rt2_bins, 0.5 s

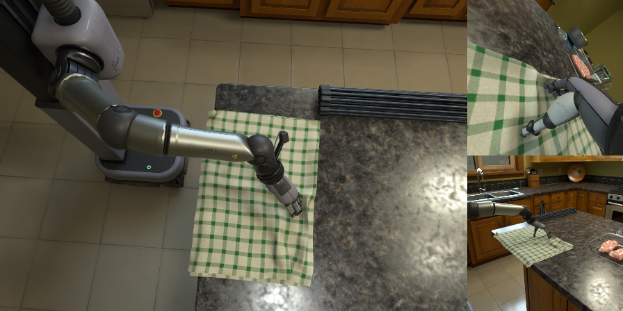R 640 -395 927, 5 1 -100, 70 -71 3, 81, tips 13 -9 104, 18 87 105, 3 88 105, -10 88 102. Camera 519 -581 1767, -2 32 -95, 100 7 0

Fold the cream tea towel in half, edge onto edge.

0 137 125 127 128 128 128 0 128 128 128 128 128 128 128 128 128 128 128 128
